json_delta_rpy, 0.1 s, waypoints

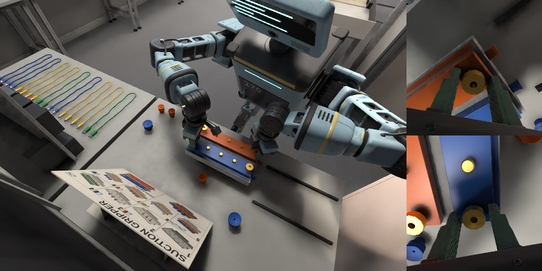R 505 -60 113, 0 -1 -100, 94 34 -1, 36. L 385 150 111, -2 -1 -100, 61 80 -1, 36. Base. Camera 807 221 729, -45 -36 -82, -66 75 3

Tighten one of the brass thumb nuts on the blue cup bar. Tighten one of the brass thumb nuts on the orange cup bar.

{"right": {"rotation": {"roll": -0.1, "pitch": 0.3, "yaw": 36.3}}, "left": {"position": {"x": 0.2, "y": -0.4, "z": 0.8}, "rotation": {"roll": 1.0, "pitch": 0.0, "yaw": 38.0}}, "base": {"forward": 0.1, "left": 0.3, "turn_left": 0.0}}
